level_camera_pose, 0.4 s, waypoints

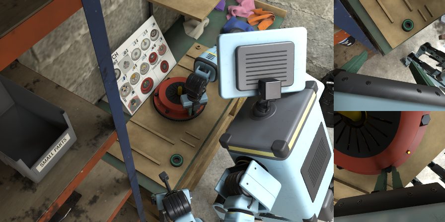R 119 1166 804, 0 100 0, 97 0 25, 14. L 10 1083 381, -9 88 47, 98 0 19, 110. Base. Camera 1237, 0 82 57, 100 0 0
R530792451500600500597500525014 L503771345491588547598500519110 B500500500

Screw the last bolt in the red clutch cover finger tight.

R529791451500600500600500496028
